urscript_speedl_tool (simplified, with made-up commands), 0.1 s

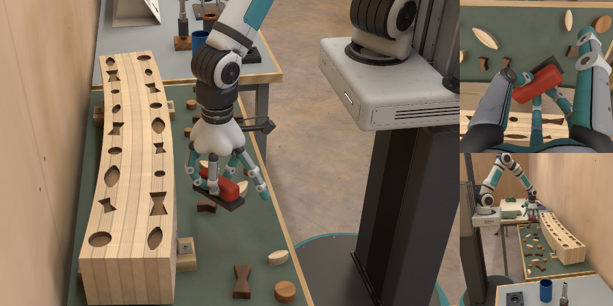R -22 669 895, 0 100 0, -70 0 -71, 31, tips 0 -22 146, 96 -31 142, 13 20 146, -13 20 146, -99 -32 140. Base. Camera 826, 0 56 83, 100 0 0

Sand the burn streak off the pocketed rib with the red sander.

speedl(in_tool([-0.072, 0.171, -0.131, 0.01, 0.01, 0.83]), a=5)
rq_move(229)
set_thumb([0.000, 0.000, 0.000])
set_index([0.000, 0.000, 0.000])
set_middle([0.000, 0.000, 0.000])
set_ring([0.000, 0.000, 0.000])
set_little([0.000, 0.000, 0.000])
set_base([0.000, 0.000, 0.00])
